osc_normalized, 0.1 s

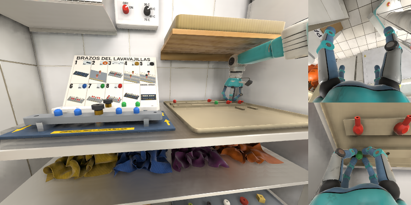R 400 -780 30, 7 -9 -99, 96 29 4, 21, tips 0 -17 123, 17 0 123, 0 18 123, -17 0 123. L 296 341 126, -1 0 -100, 0 -100 0, 126, tips 0 73 123, 73 0 123, 0 -73 123, -73 0 123. Base. Head -34 12. Camera 154 -53 135, 81 -55 -20, -56 -83 0

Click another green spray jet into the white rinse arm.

[0.000, 0.000, 0.000, 0.000, 0.000, 0.000, 0.82, 0.000, 0.011, 0.000, -0.009, 0.000, 0.000, 0.000, -0.015, 0.000, 0.009, 0.000, 0.000, 0.000, 0.000, 0.000, 0.000, 0.000, 0.000, -1.00, 0.000, 0.000, 0.000, 0.000, 0.000, 0.000, 0.000, 0.000, 0.000, 0.000, 0.000, 0.000, 0.000, 0.000, 0.000, 0.000, 0.000]
